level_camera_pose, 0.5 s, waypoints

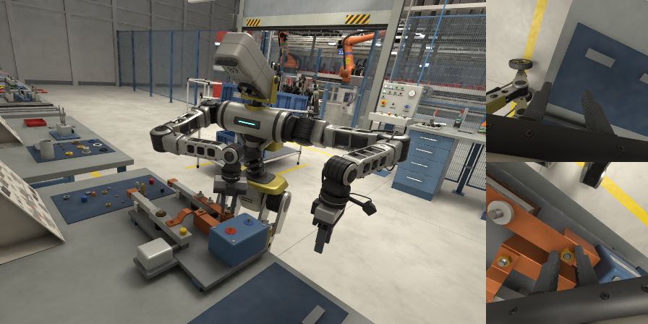R -4 483 826, 0 100 0, 100 0 6, 24. L 256 421 594, 0 100 0, -58 0 -82, 45. Base. Camera 588, 3 34 94, 99 -10 0
R499621457500600500600500506024 L564605398500600500442500418045 B500500500

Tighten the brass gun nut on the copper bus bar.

R499621457500600500532500595024
